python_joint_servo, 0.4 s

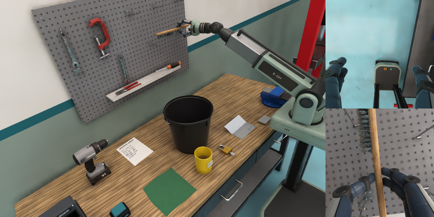R joints 85 118 168 22 -29 -14, 163 -923 606, 27 -96 1, -9 -2 100, 8, tips 0 -15 145, 12 9 146, -12 10 146. L joints 0 103 231 0 -103 90, 683 169 236, 0 0 -100, 0 -100 0, 126, tips 0 75 145, 12 -74 147, -12 -74 147. Torso joints 680. Camera 1074 59 917, -47 -68 -56, -75 64 -15
right.servo_j([1.480, 2.059, 0.168, 0.384, -0.514, -0.241])
right.gripper.move(0.008)
right.move_thumb(0.000, -0.015, 0.145)
right.move_index(0.012, 0.009, 0.146)
right.move_middle(-0.012, 0.010, 0.146)
left.servo_j([0.000, 1.805, 0.231, 0.000, -1.805, 1.571])
left.gripper.move(0.126)
left.move_thumb(0.000, 0.075, 0.145)
left.move_index(0.012, -0.074, 0.147)
left.move_middle(-0.012, -0.074, 0.147)
torso.move(0.680)

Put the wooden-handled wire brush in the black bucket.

right.servo_j([1.425, 2.161, 0.143, 0.223, -0.790, -0.294])
right.gripper.move(0.000)
right.move_thumb(0.000, 0.007, 0.134)
right.move_index(0.012, -0.007, 0.138)
right.move_middle(-0.012, -0.008, 0.138)
